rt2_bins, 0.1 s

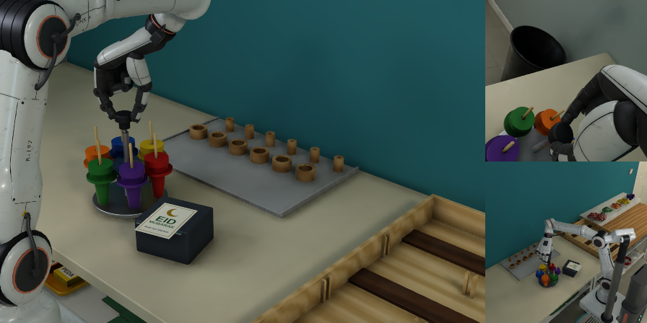R 484 233 217, -2 2 -100, -47 88 3, 17, tips 21 40 176, 21 92 178, 9 64 89, -14 61 79, -31 59 72. Base. Camera -350 -895 779, 66 61 -44, 68 -73 0

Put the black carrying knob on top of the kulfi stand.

0 128 128 127 129 127 126 251 128 128 128 128 128 128 128 128 128 128 128 128 128 128 128 128 128 128
